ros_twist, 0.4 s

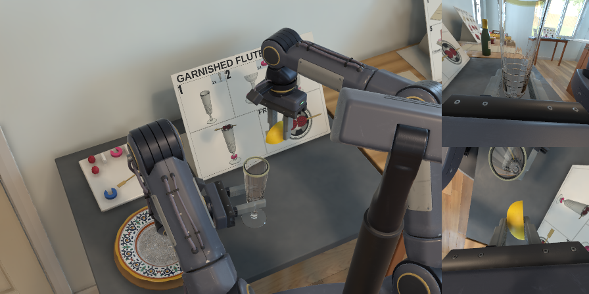R 470 0 233, -11 -2 -99, 76 64 -9, 29. L 400 66 90, 12 -99 0, -99 -12 0, 42. Base. Camera -421 273 1150, 68 -10 -72, -17 -99 -2

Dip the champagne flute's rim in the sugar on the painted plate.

right_twist: {linear: {x: 0.090, y: -0.153, z: -0.196}, angular: {x: 0.03, y: -0.15, z: 0.00}}
right_gripper: {position: 0.024}
left_twist: {linear: {x: 0.000, y: 0.000, z: 0.000}, angular: {x: 0.00, y: 0.00, z: 0.00}}
left_gripper: {position: 0.038}
cmd_vel: {linear: {x: 0.000, y: 0.000}, angular: {z: 0.000}}
